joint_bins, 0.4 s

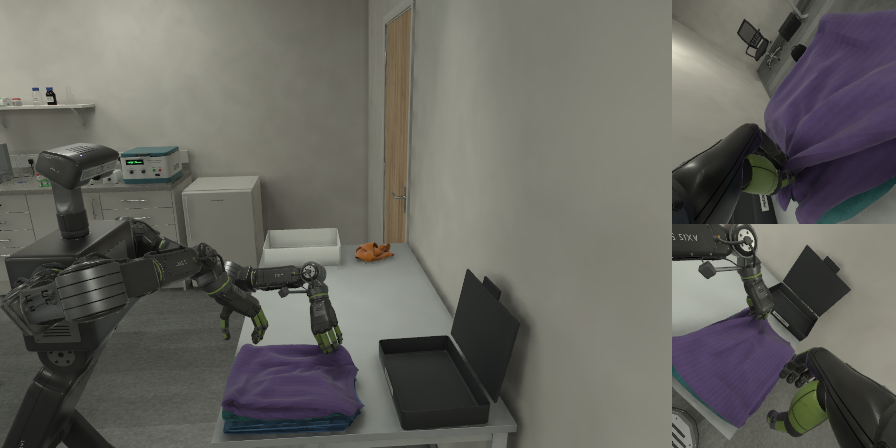R joints 119 40 -112 122 79 -65 73, 430 -100 274, -14 -1 -99, 97 22 -14, 48, tips 15 15 125, 21 78 126, 4 78 125, -12 79 122, -27 81 109. L joints 56 10 -29 52 -118 78 100, 631 92 107, 26 1 -97, 1 100 1, 0, tips 15 -37 126, 20 -52 126, 4 -52 127, -13 -47 122, -28 -49 109. Torso joints 467. Base. Camera 651 -1081 852, 1 95 -30, 100 -2 -2

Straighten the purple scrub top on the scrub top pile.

128 128 128 128 128 128 128 128 128 128 128 128 128 128 128 128 128 128 128 128 128 128 128 126 137 131 133 134 134 122 0 128 128 128 128 128 128 128 128 128 128 128 128 128 128 128 128 128 128 128
